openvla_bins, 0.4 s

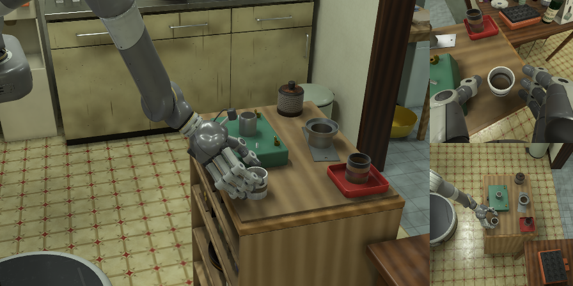R 87 74 1311, 76 62 19, -20 50 -84, 82, tips 0 -54 176, 30 51 178, 0 52 179, -30 51 178. Camera 803, 0 -86 -51

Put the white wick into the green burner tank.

132 132 130 128 128 128 80 128 136 128 128 120 128 128 120 128 128 121 128
